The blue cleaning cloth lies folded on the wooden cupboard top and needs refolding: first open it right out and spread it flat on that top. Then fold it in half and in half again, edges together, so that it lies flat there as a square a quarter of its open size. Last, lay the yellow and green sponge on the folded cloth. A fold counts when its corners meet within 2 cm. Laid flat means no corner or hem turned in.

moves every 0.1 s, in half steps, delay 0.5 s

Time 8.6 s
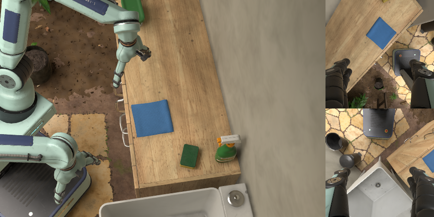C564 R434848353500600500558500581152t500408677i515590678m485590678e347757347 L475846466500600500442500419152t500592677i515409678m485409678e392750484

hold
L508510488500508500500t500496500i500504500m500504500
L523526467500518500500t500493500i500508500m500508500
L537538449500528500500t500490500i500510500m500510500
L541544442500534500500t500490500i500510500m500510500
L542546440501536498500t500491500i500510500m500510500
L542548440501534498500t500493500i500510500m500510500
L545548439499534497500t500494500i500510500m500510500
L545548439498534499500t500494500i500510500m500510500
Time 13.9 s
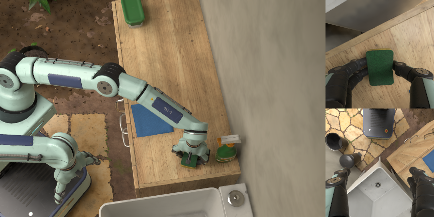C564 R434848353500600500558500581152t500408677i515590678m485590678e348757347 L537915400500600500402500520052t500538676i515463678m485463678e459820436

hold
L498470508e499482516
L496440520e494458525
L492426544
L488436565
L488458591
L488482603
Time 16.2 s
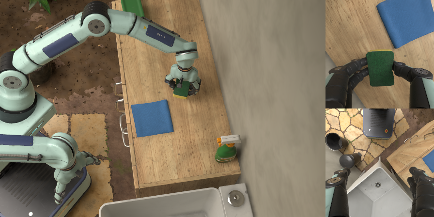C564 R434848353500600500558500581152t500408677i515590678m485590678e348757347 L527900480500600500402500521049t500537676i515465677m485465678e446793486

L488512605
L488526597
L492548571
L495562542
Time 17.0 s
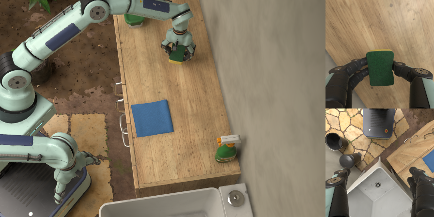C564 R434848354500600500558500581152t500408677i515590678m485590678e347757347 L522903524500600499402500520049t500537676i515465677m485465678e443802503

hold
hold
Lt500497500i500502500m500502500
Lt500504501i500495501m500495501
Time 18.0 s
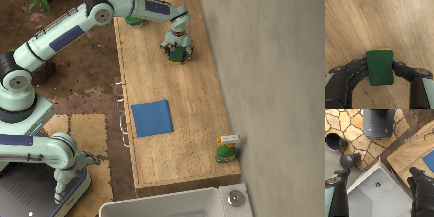C564 R434848354500600500558500581152t500408677i515590678m485590678e348757347 L522914528500600500402500520056t500540677i515461678m485461678e445807505

hold
hold
L501468498
L497434495500502500500
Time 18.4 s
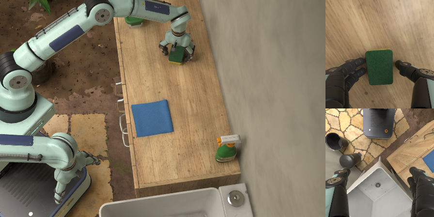C564 R434848353500600500558500581152t500408677i515590678m485590678e348757347 L522914528500600500402500520080t500552677i515449678m485449678e445807505

L493412477500504500500
L483418453499506502500t500498500i500502500m500502500e473436485
L475444425499512502500t500495500i500505500m500505500
L469474404500516500500
L467492393500518500500t500493499i500505499m500505499
L467496393499518502500t500499500i500501500m500501500
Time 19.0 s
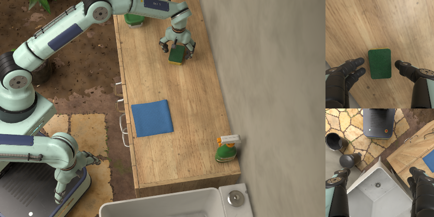C564 R434848354500600500558500581152t500408677i515590678m485590678e348757347 L522903526500600500402500522080t500552677i515449678m485449678e442800503

L467498393499518502500
L467500393499518502500
L467500393499516502500m500501500
L467500393500516500500m500501500
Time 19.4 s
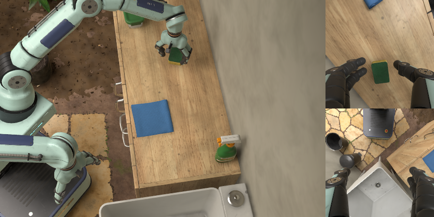C564 R434848353500600500558500581152t500408677i515590678m485590678e348757347 L516896507501600500405501532070t500547676i515454678m485454678e436786498

L466498395500518500500
L464498394499518502500
L467500393499516502500e498488474
L468506396500516500500
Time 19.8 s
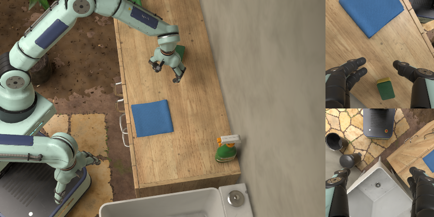C564 R434848353500600500558500581152t500408677i515590678m485590678e348757347 L509896485500600500410500544071t500547677i515454678m485454678e434779491

L471530407500516500500
L476552423497514501500
L485566455
L493564481
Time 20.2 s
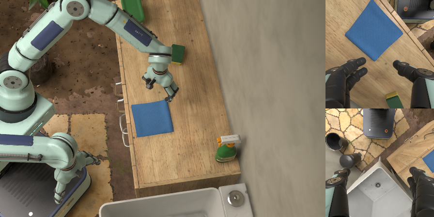C564 R434848353500600500558500581152t500408677i515590678m485590678e348757347 L501896462500600500416500555070t500547677i515454678m485454678e433774484

L497540495
L498512499501500498500
hold
hold
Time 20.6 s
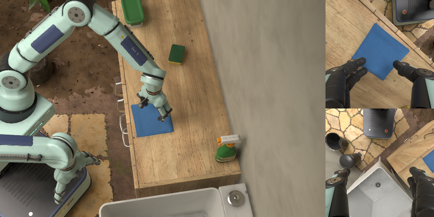C564 R434848353500600500558500581152t500408677i515590678m485590678e348757347 L496905446499600500422499562070t500547677i515454678m485454678e438778479

hold
L500504500
L500508500
L500510500
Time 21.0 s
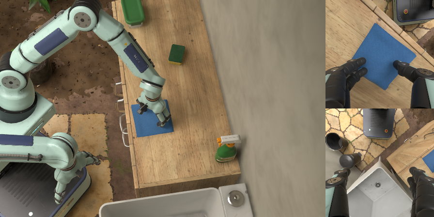C564 R434848353500600500558500581152t500408677i515590678m485590678e348757347 L496910446500600500422500562070t500547677i515454678m485454678e440780478

L500510500
L500512500
L500512500
L500512500
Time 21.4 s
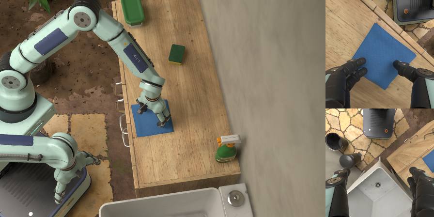C564 R434848353500600500558500581152t500408677i515590678m485590678e348757347 L496911446500600500422500562070t500547677i515454678m485454678e440780478

L500512500
L498512499
L500510500
L500500500
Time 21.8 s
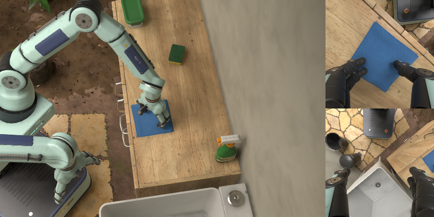C564 R434848353500600500558500581152t500408677i515590678m485590678e348757347 L496913446500600500422500562070t500547677i515454678m485454678e441782477

hold
Lt500499500
hold
hold
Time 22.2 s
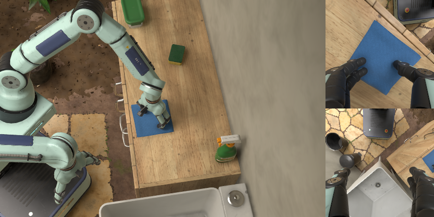C564 R433847353500600500558500581152t500408677i515590678m485590678e348757347 L496915446500600500422500562070t500547677i515454678m485455678e442783477

hold
L502500492500486500500
L507500485500470500500i500501500
L509500480499464502500m500499500
L509500480499464502500
L506500481500464500500
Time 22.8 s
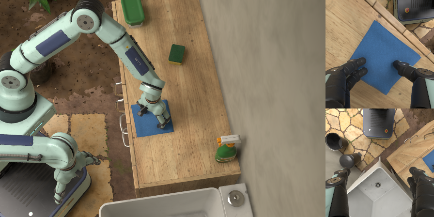C564 R434848353500600500558500581152t500408677i515590678m485590678e348757347 L496915446500600500422500562070t500547677i515454678m485455678e442782477

L506500481500464500500i500499500
L506500481502464501500
L504502480502464501500
L504500480500464500500m500499501
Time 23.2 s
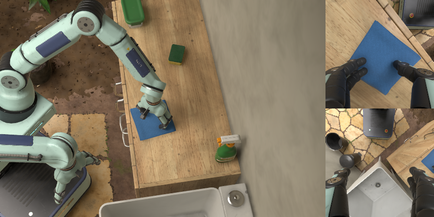C564 R434848353500600500558500581152t500408677i515590678m485590678e348757347 L498915443500600500411500545069t500547677i515455678m485455678e443783474

L502500480500464500500
L502502480500464500500
L502502482500464500500m500501500
L500502481500464500500
